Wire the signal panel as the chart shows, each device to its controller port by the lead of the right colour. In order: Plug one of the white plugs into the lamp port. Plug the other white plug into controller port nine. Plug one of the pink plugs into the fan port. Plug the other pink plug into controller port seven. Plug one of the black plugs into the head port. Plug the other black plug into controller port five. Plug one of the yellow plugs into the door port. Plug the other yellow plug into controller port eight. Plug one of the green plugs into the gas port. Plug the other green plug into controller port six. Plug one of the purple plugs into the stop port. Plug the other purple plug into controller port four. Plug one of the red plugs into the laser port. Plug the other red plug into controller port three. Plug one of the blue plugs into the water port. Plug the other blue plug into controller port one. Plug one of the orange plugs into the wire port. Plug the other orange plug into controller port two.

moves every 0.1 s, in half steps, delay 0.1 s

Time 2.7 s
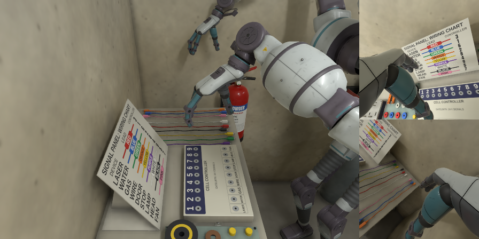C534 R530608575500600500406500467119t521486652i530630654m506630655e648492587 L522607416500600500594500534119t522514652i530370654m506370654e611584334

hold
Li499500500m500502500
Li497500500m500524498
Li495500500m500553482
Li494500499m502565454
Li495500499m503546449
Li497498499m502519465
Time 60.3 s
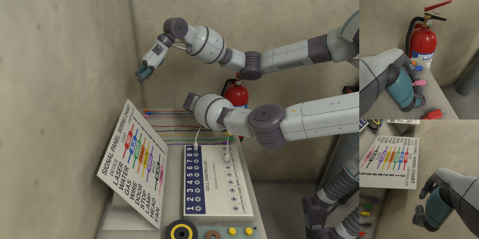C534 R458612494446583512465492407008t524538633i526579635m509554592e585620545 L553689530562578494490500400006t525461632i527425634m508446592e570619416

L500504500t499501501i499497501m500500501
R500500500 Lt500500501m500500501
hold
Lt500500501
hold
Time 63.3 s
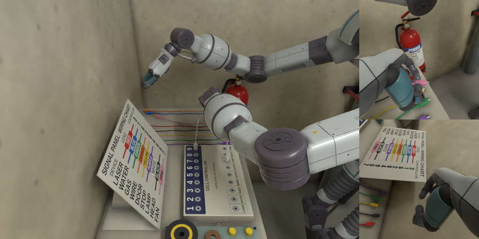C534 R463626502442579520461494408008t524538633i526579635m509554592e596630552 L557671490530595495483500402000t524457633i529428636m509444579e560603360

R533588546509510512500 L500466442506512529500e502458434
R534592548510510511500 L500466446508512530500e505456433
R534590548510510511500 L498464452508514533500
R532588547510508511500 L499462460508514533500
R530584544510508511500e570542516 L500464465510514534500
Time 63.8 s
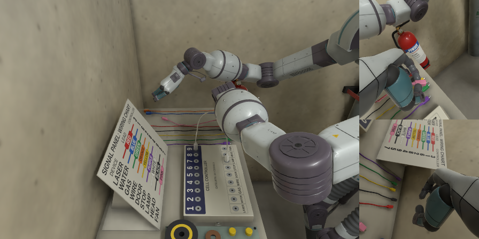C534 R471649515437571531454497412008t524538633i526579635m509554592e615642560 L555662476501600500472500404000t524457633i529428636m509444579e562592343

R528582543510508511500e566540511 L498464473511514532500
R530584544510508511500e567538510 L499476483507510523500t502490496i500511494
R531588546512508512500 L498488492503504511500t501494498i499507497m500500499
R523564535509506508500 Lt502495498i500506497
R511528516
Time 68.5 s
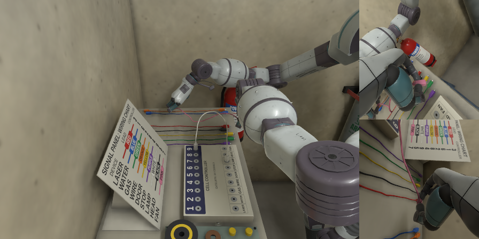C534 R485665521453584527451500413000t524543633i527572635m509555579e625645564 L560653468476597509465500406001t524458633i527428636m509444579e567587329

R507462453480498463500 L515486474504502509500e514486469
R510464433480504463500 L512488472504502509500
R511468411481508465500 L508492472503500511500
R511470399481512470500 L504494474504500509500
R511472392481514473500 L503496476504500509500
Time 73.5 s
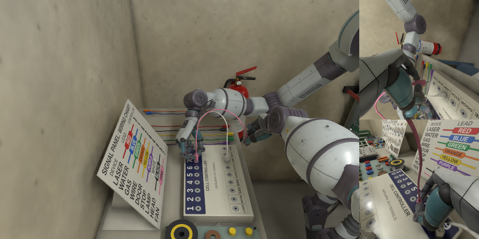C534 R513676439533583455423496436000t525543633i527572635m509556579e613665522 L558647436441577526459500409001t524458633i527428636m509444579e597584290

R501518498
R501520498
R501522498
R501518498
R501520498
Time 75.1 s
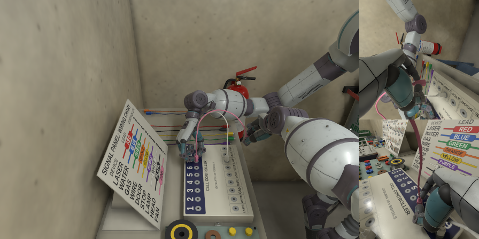C534 R513677439533583456423496436008t524538633i526578635m509555591e614665522 L558647436441577526459500409001t524458633i527428636m509444579e597584290

R500474500i500499500
R497452501 L502500501502500501500
R489440503 L510500511505500503500
R478440506501496498500 L516502524510500506500
R457442517503492499500 L520502537514496511500
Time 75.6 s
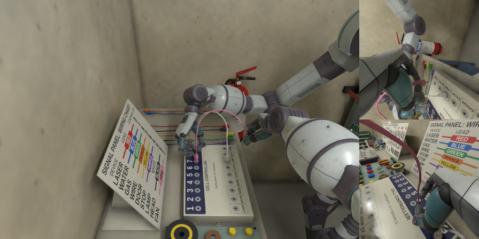C534 R511667440533583456423496436009t524537633i526579636m509554592e609661522 L559647438440575528459501409001t524458633i527428636m509444579e597587290

R439442529507488500500 L518500548520492514500t500495498i501506497
R431448545509482501500 L512504554519488519500t500493497i501507496
R436448557509480501500 L502506555517486522500t500492497i501508496
R453454570506478501500 L472518551513480522500t501491496i502509495
R469460579504478505500 L444534543508476521500t501490495i502510494
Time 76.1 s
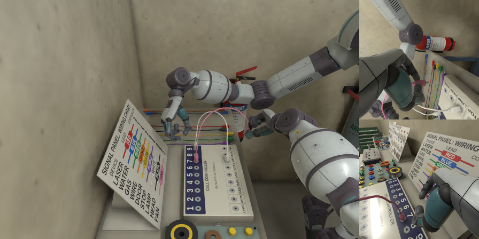C534 R496653451538586466433500426009t524537633i526579636m509554592e590644524 L560647450428562532467509406001t524457633i527428636m509444579e599613298

R479470590504478505500 L432550536506478517500t501489495i502511494
R483474599504478505500 L435558531504486512500
R488478602502478504500 L445562525t502489495e499546537
R494486596503480502500 L459560518501498503500e498532527
R498496562503486499500 L478540510e500520516
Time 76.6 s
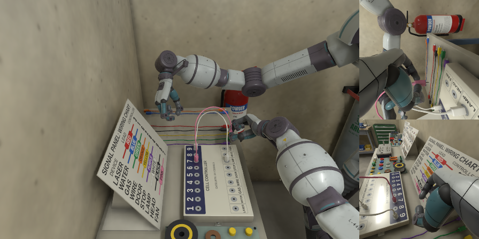C534 R492645475540588475449499414009t524537633i526579636m509554592e584632532 L544660458419553524478510403001t524457633i527428636m509444579e600630309

R500498523 L493516503e503510507
L500502500t501490496e502502501
Lt501494497i501507496m500500499e502500501
Lt501496498i501505497
hold
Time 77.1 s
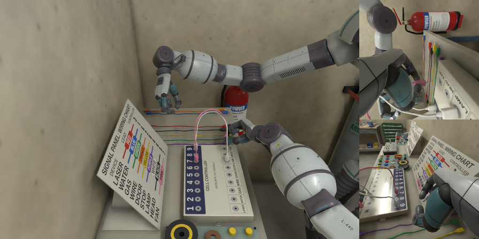C534 R492645481542588478453500412009t524537633i526579636m509554592e584630533 L543664459419553524478510403001t524457633i527428635m509444578e600631310

hold
L498512499499500497500t501494498i501506497m500500501
L498520496499500495500t501492497i501508496
L496528495498500492500
L495528497498502492500
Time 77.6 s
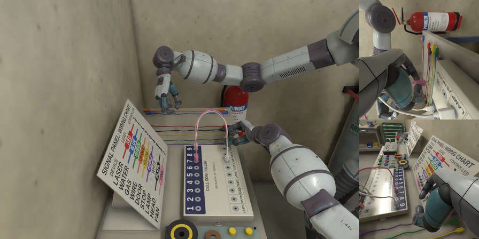C534 R492645481542588478453500412009t524537633i526579636m509554592e584630533 L542667459420555523478510403001t524457633i527428635m509444579e600631310

L496522500
L498516499501500498500
L500512500
R500500500 L500510500
L500508500
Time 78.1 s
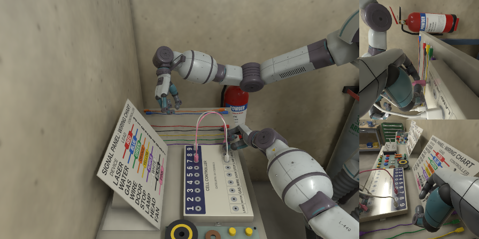C534 R492645481542588478453500412009t524537633i526579636m509554592e584630533 L542672458422558524478510403001t524457633i527428635m509444579e600631310

L500508500
L500508500t502491497i502509496
Lt502489496i502511494
L498506499t503488495i503513493
L498506499t503486494i503515492
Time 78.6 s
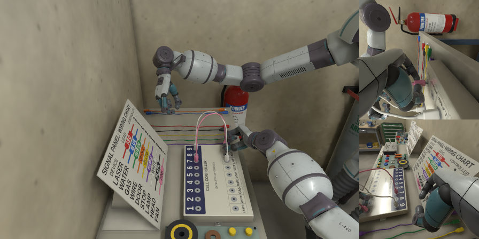C534 R492645481542588478453500412009t524537633i526579636m509554592e584630533 L542673459422558524478511403001t523457632i527428635m509444579e601632310

L498508499t503484493i503516491
Lt503483492i502518489
L498510499i503518489
L498512499
L496514500
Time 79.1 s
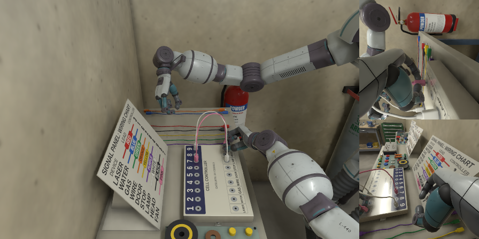C534 R492645481542588478453500412009t524537633i526579636m509554592e584630533 L542673459422558524478511403000t523456632i530428636m509444579e601632310

L496514500
L496516500
L497518498
L497520498
L497520498t507483492
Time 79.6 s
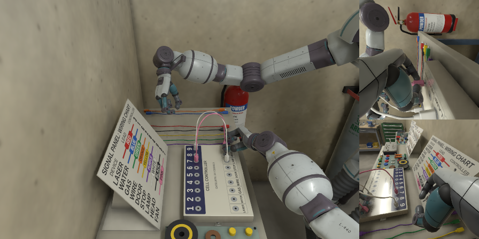C534 R492645481542588478453500412009t524537633i526579636m509554592e584630533 L542675459422558524478511403000t520456632i527428636m509444579e601633310

hold
hold
L496512500
hold
Lt506487494i503514492
L497506501t502496499i501505498
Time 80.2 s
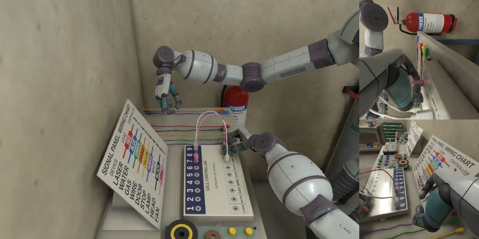C534 R492645481542588478453500412009t524537633i526579636m509554592e584630533 L542676459422557524478511403000t521456632i527428636m509444579e602634311

L500504500t500501500i499500500
L500502500i499499500
L500500500t500501500i500499500
L499498502t500501500i500499500
L499498502t500503500i500497500
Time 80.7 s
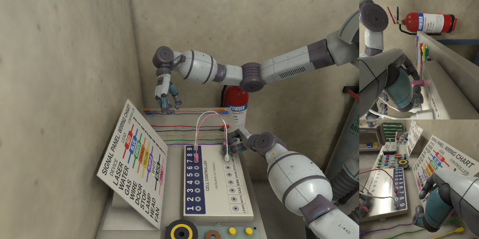C534 R492645481542588478453500412009t524537633i526579636m509554592e583630533 L542676459422558524478510403003t520458632i527426636m509444579e602634311

Lt500505500i499495500
R499502502499500502500 L500494500i499497500
R496500502501500505500 L501472498t502501500i500498499m500501505
R490494505505498510500 L503448499m500502509
R484490507509498517500 L513432501495500497500t503499501m500502509
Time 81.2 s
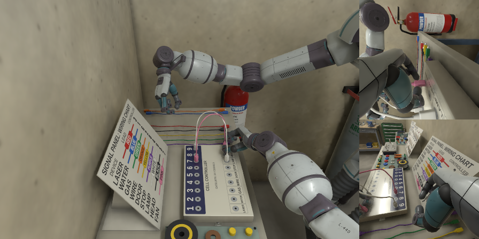C534 R491645481539589479453500412009t524537633i526579636m509554592e583630533 L542672459422557524478510403008t522462632i526422635m509445582e600631310

R483488509508498521500 L525428501489498491500m500500507e454444503
R482490510508498521500 L535436500481496484500m500499505e441436513
R484490511508498519500 L537448501476494478500e432434527
R482490510508498519500 L537460501474492473500m500500502e433440537
R482490510508498521500 L532466501476490469500e439444543
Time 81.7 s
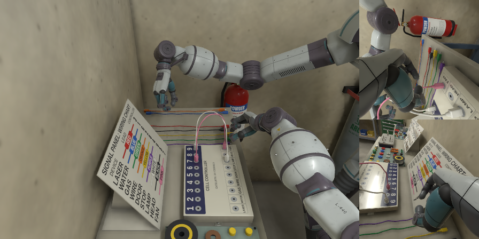C534 R486642484525596485455498411009t524537633i526579636m509554592e584628535 L549657458427566515481501402008t524462633i526422635m509445592e589619312

R480490509509498524500 L530472504480488467500
R480488509509498524500 L525474508484486465500
R480488509508498521500 L524476514487486464500
R479488511508498521500 L519478519489484463500
R479488511507498523500 L517480522491484464500
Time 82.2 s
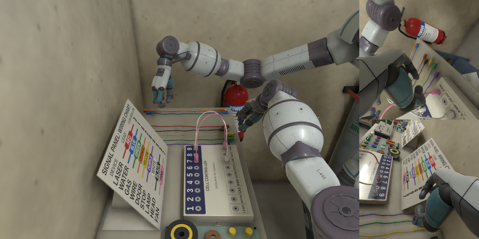C534 R480639487505600494457497410009t524537633i526579636m509554592e585627539 L558649459450587495490489401008t524462633i526422635m509446592e575607325

R481490512507498523500 L515484525493484465500
R482488510507498523500 L516484528493486465500
R482488510507498523500 L515486530494486464500
R482488510507498523500 L511488532497486463500
R479488511510498522500 L507494535498486464500e483500541
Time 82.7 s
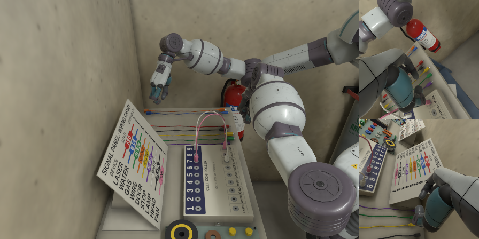C534 R474636490485599501460494409009t524537633i526579636m509554592e587628542 L563646466481597485499485401008t524462633i526422635m509446592e568606338

R479488511509498524500 L504496535498490464500
R479486511506498525500 L499498537501492463500
R482490510507500523500 L490508543504494463500
R482490510507500523500 L480516549505496464500
R482490510506498522500 L469524556510496464500
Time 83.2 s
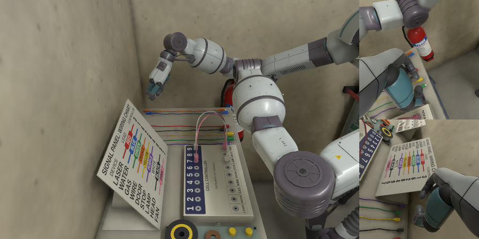C534 R468632493465593508462493408009t524537633i526579636m509554592e590630544 L564646476515598485502485401008t524462633i526422635m509446592e565610349

R482490510507498520500 L461532561512498465500
R482490510507500520500 L455542564512500465500
R483490509507500520500 L450546564513502466500
R488494509504500516500 L446558563513502466500
R492496505 L441566560511500467500
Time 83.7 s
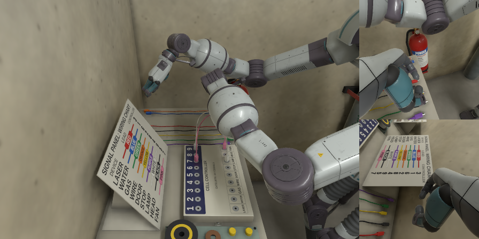C534 R463629496449585512464492407009t524537633i526579636m509554592e592631546 L554655492545589495498495400008t524462633i526422635m509446592e567622368

R496498502500500504500 L444580550506500474500
L448590536503500479500e511524586
L456600523501500487500e513520575
L464596513500500493500e513518564
L483564506
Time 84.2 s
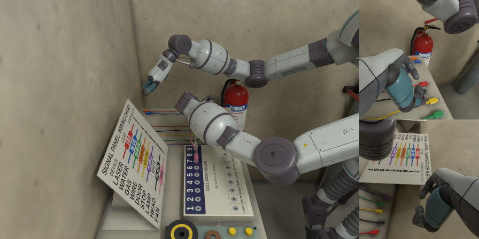C534 R462629496446583512465491407009t524537633i526579636m509554592e593632546 L542676503564577498497500400008t524462633i526422635m509446592e570630390

L493526500
hold
L499500497499500502500
hold
hold
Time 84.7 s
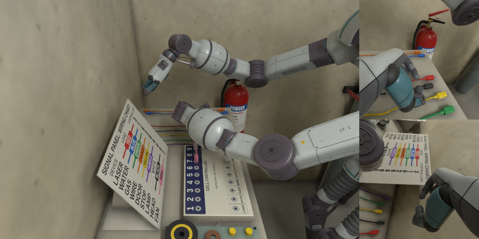C534 R462629496446583512465491407009t524537633i526579636m509554592e593632546 L540682503564577498497500400008t524462633i526422635m509446592e571630391

hold
hold
L515506502501500505500
L527512505501500510500
L531520502501500510500
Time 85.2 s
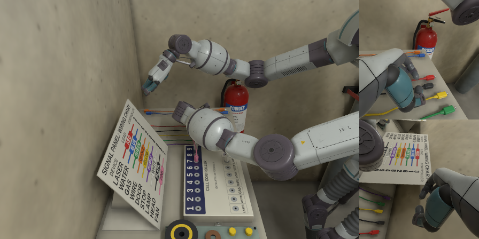C534 R462629496446583512465491407009t524537633i526579636m509554592e593632546 L542683503562578498497500400008t524462633i526422635m509446592e571632389

L527522502500500507500
L525522501
L523518500
L524510498499500497500
L523504500500500496500
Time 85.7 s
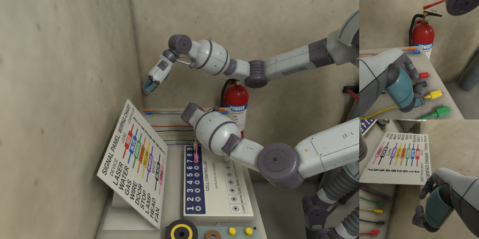C534 R462629496446583512465491407009t524537633i526579636m509554592e593632546 L549688504559581498497500400008t524462633i526422635m509446592e574636385

L507502500500500493500
L488502500500500493500i499500501
L483504501
L487510502499500497500
hold
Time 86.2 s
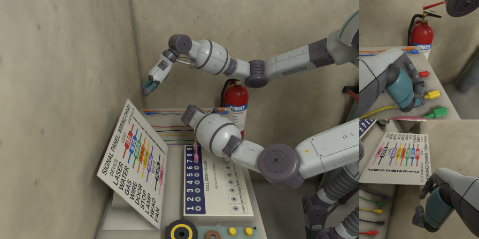C534 R462629496446583512465491407009t524537633i526579636m509554592e593632546 L549689504562578498497500400008t524462633i526422636m509446592e574636388

L498504499
hold
hold
L500502500t499499500i500502500
L500500500500498500500t500495500i501505500
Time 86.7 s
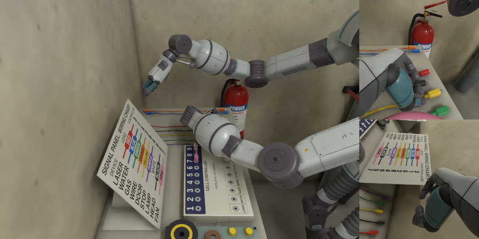C534 R462629496446583512465491407009t524537633i526579636m509554592e593632546 L548689504563578498497500400007t524462633i526422636m509446592e574636388

Li501505500
Lt500496500i501505500
Lt500501499i500501499
Lt500497498i500505498m500500499
Lt500493497i501508496m500501496
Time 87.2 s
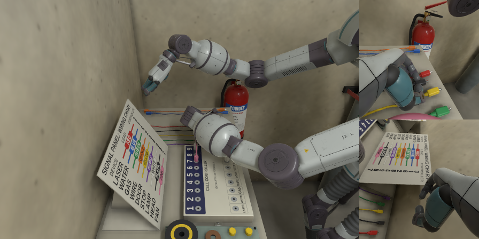C534 R462629496446583512465491407009t524537633i526579636m509554592e593632546 L548689504563578499498500400002t524459633i527426635m509446592e574636388

Lt501490496i502510495
Lm500500496
Lm500500496
Lm500500496
L501492498501500503500t501488495i502512494m500500496e495490492
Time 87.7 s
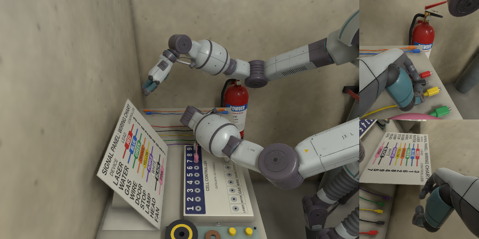C534 R462629496446583512465491407009t524537633i526579636m509554592e593632546 L548689504563578499498500400000t524457632i527428635m509446587e574636388

L504470493501500505500t501487494i502513493m500500496e489484475
L507446488500500512500t502487494m500500496
L512434479500502519500
L514422473502504524500m500499498
L515414467502506532500
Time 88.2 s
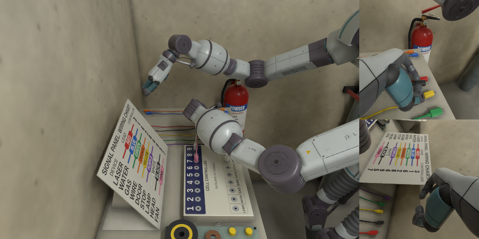C534 R462629496446583512465491407009t524537633i526579636m509554592e593632546 L550678501554584498497500400000t523457632i527428635m509446580e571631376

R502506501502498501500 L517420468501508533500m500498498
R506524506504498505500 L516432470502510532500e481456447
R508542510507496509500 L512446472502512527500
R511558513508494510500 L511452474504514528500
R512562514509494512500 L511454474505516531500
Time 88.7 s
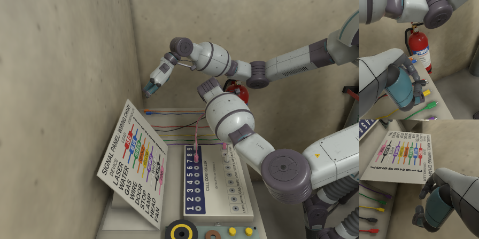C534 R463635497443581513467492406009t524537633i526579636m509554592e597636548 L552661493528596497489500401001t524457632i527428635m509444578e567621362

R514564515509494512500 L512460472506518534500
R515562514508494514500 L512468472506518534500
R512556512506494513500 L511474474507518532500
R511558513507496511500 L509482473508520530500
R511558513507496511500e536530505 L508490475509520528500
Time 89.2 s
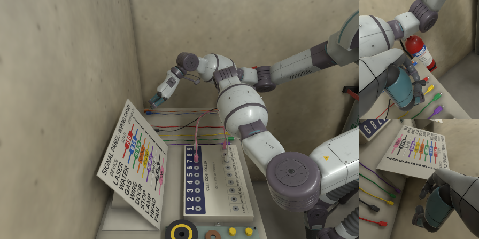C534 R466650501433573515473496404009t524537633i526579636m509554592e608644551 L554652486497600501474500404001t524457632i527428635m509444578e567616352

R514566515508494514500e544532505 L506494478509516524500
R516586519510490518500e555536510
R517586522510490518500
R512558514505494510500 L501502503500500500500
hold
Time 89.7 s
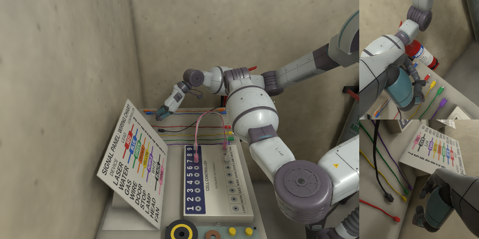C534 R469667505424563516479500402009t524537633i526579636m509554592e618650553 L554651482484599506465500406001t524457632i527428635m509444578e568616347

hold
hold
hold
hold
R504524498501498505500
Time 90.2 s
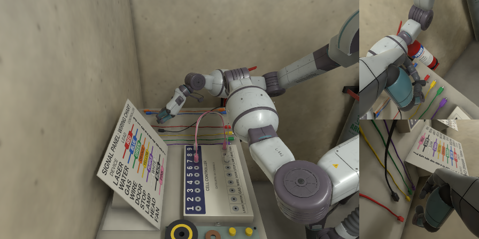C534 R469669505423562516480500402009t524537633i526579636m509554592e619651554 L554651482484598506465500406001t524457632i527428635m509444578e568616347

R509546493502496508500
R510560492502498508500
R504548493500498507500
R502546497
R501540498
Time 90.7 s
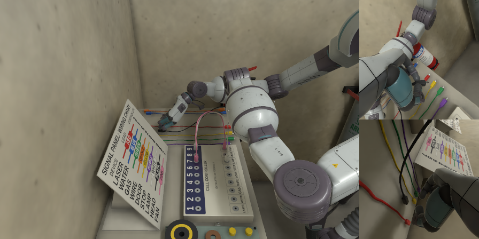C534 R470680504419557515482500402009t524537633i526579636m509554592e624655552 L554651483484598506465500406001t524457632i527428635m509444578e568616347

R500532500
R500528500
R502524501
R502518501
R500510500
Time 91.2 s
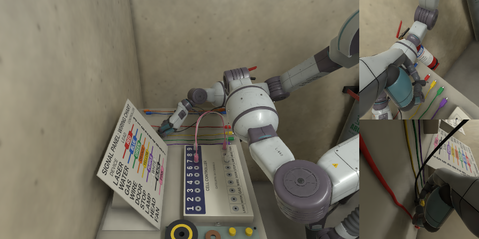C534 R471687504419557514482500402009t524537633i526579636m509554592e625656551 L554651483484598506465500406001t524457632i527428635m509444578e568616347

hold
hold
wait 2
Rt500501500i500498500
R500502500500498500500t500505500i501495500
hold
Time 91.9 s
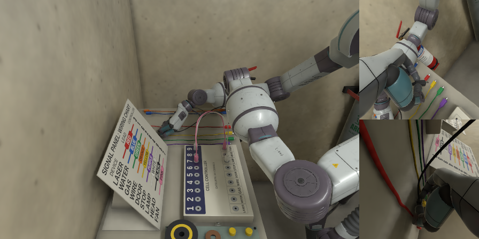C534 R471688504419557514483500401007t524539633i526577636m509554592e625656551 L554651483484598506465500406001t524457632i527428635m509444578e568616347

Ri501494500
Rt500503500i501494500
Rt500499500i500497499
Rt501502499i501496498m500500499
R501500503t501508496i502491495m500500496 Lt502485493i503515492
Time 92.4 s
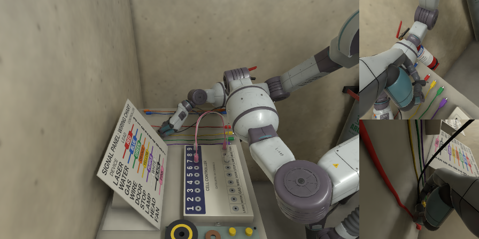C534 R471688504419557514483500401002t524541633i527573636m509554592e625656551 L554651483484598506465500406001t524457632i527428635m509444578e568616347

R503480502502500497500t502514494i503486493 Lt503483492i504517491
R505454499500500493500t502518491i503483490m500500496 Lt503482491i504518490
R509432493497504486500i503483490m500500496 L501498498499500502500
R510428487496508479500t502516493i501484491m500500496e473480502 L504500493501500503500
R508436486495512474500t502514493i500486492m500500496e465482493 L512498479501500505500
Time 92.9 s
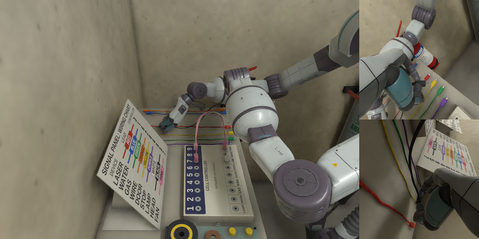C534 R473677503425564515480500402000t523543633i528572636m509554585e622653553 L555651482483598506465500406000t523457633i527428636m509444578e568616347

R505446484494518471500t503516492i503484490m500500496 L522498464502500508500
R504456486492524470500t503517491i502482489m500500496 L525498459504500509500
R502460485490524471500m500500496 L524498461504500509500e518498450
R504466486490524471500t502516492i497484491m500501497 L520496463504500509500e519494453
R505468484490522471500t502513494i499487493 L517496464502500508500
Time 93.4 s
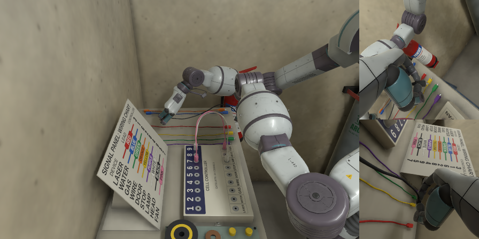C534 R475667500445581521464500407000t524543633i531571636m509555580e614650550 L559650474476597509465500406000t523457633i527428636m509444578e572616337

R507470481488522469500t502511494i495489493m500501499 L516498461502500508500
R510470476485520470500t504513493i493489493 L514498457502500508500
R515468467484518469500t504509495i499490494m500501499 L509498454504500509500
R522468460482516468500t504508497i502492496 L504498454504500509500
R529470452481514470500t503510496i501490495 L502498454504500509500
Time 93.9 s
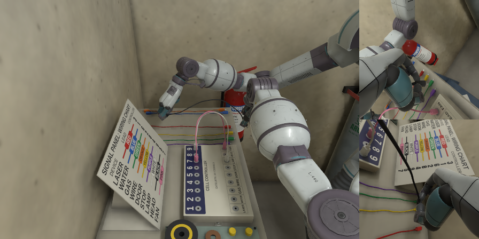C534 R480659492475595516447501415001t524543633i528571636m509556578e602645543 L562649462467594512465499406000t523457633i527428636m509444578e580615322

R534470443481514470500i501491495 L501498456504502509500
R536474435479514469500 L501498456504502509500
R536476428478512471500t503512495i502489494m500499501 L499500455504500509500
R532480423478512471500t503514493i503487492 L500500453504500509500
R528484419477512472500t503513494i503488493 L498498452504502509500
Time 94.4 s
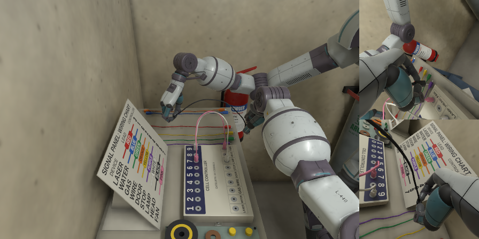C534 R489653477499600501438500421001t524542633i527571636m509556578e598645536 L562649452460590515465500406000t523457633i527428636m509444578e587614312

R519490414477512472500t502509496i501491495m500501499 L499496451504502509500
R512498409477512472500t502508497i500492496 L498498450504502509500
R507500402476512474500 L498500452504502509500
R503502397477510477500m500499501 L497500454504502509500
R501502393477508479500 L498500457502502508500
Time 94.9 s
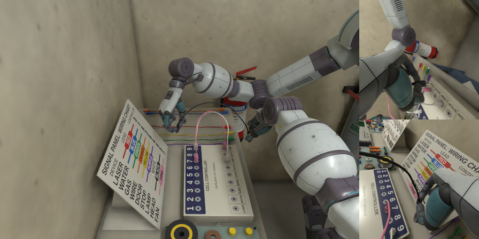C534 R494651452522595479430501429001t523543633i527571636m509557578e593648521 L561648439452586519463500407000t523457633i527428636m509444578e598611298

R500502395479510480500e487502452 L496498456502502508500
R510510398480510483500e492500481 L494498452504504509500
R520520407480510486500t502509496i501491495e507510492 L494500448505504510500
R543540428481508489500t503511495i502489494e535540493 L493500449504502509500
R564560452485506493500t503513494i502488493 L493498454504502509500e544470461
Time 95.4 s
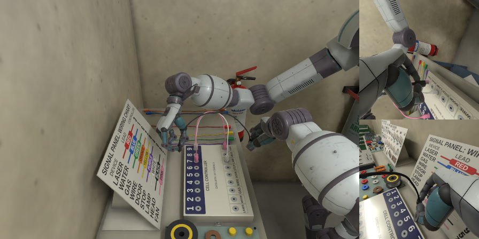C534 R499654424535585460424500435001t523543633i527571636m509556579e592651510 L560647426445580523461500408000t523457633i527428636m509444578e613605284

R573580479492504498500t503515493i502486492 L493500454504504509500
R568576496t503514493 L490498454504504509500
R544550501t503515493i503486492 L492500470
Rt503511495i502489494m500501499
Rt503509496i502491495
